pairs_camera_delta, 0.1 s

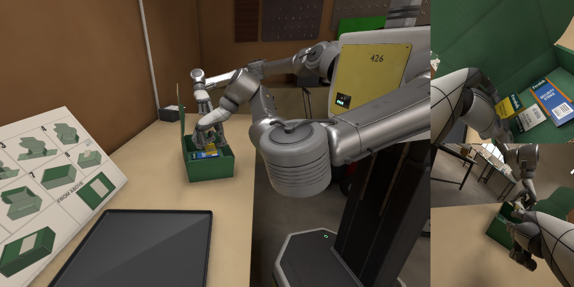R -37 -114 995, 9 98 20, 16 19 -97, 0, tips 30 105 101, 29 155 105, 5 37 83, -10 34 77. L -18 16 705, 5 91 42, 98 -11 14, 18, tips 16 -27 122, 17 -75 124, 7 -48 69, -11 -46 62. Camera 1263, -4 -90 -43

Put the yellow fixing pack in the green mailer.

R: position x=+0 y=+0 z=+0 grip=+1 thumb thumb_x=+0 thumb_y=+0 thumb_z=+0 index index_x=+0 index_y=+0 index_z=+0 middle middle_x=+0 middle_y=+0 middle_z=+1 ring ring_x=+0 ring_y=+0 ring_z=+0 | L: position x=-1 y=+21 z=+29 rotation rx=+0.3 ry=-0.1 rz=+0.3 grip=-14 thumb thumb_x=+0 thumb_y=-4 thumb_z=-1 index index_x=+0 index_y=+5 index_z=-1 middle middle_x=+0 middle_y=+0 middle_z=+0 ring ring_x=+0 ring_y=+0 ring_z=+0
